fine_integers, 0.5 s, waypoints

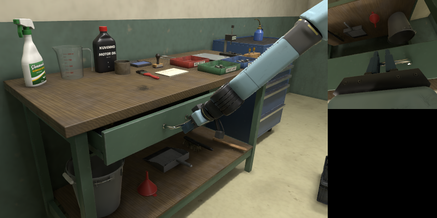R 406 -599 34, 49 -49 -72, 71 70 1, 19. Camera 493 259 457, 1 -93 -37, -100 -1 1
40643,-59901,3378,9323,22195,-3679,1906

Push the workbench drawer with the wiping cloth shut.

45421,-64788,3251,8853,21108,-4193,1884
